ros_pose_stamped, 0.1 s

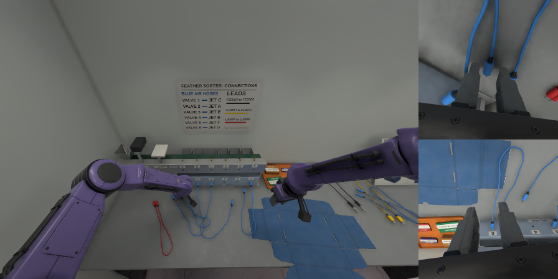R 426 -275 243, 17 3 -99, -18 98 0, 30. L 573 162 34, 31 22 -93, -58 82 0, 26. Base. Head 0 38. Camera 136 0 786, 79 0 -62, 0 -100 0
right_pose: {position: {x: 0.4265, y: -0.2749, z: 0.2427}, orientation: {x: -0.092, y: 0.992, z: 0.008, w: 0.086}}
right_gripper: {position: 0.0301}
left_pose: {position: {x: 0.5732, y: 0.1624, z: 0.0343}, orientation: {x: -0.296, y: 0.936, z: 0.058, w: 0.183}}
left_gripper: {position: 0.0260}
base: {forward: 0.0000, left: 0.0000, turn_left: 0.000}
head: {pan: 0.000, tilt: 0.665}

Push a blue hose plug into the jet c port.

right_pose: {position: {x: 0.4265, y: -0.2747, z: 0.2427}, orientation: {x: -0.092, y: 0.992, z: 0.009, w: 0.086}}
left_pose: {position: {x: 0.5703, y: 0.1623, z: 0.0412}, orientation: {x: -0.296, y: 0.936, z: 0.057, w: 0.183}}
left_gripper: {position: 0.0261}
base: {forward: 0.0001, left: 0.0000, turn_left: 0.000}
head: {pan: -0.001, tilt: 0.664}
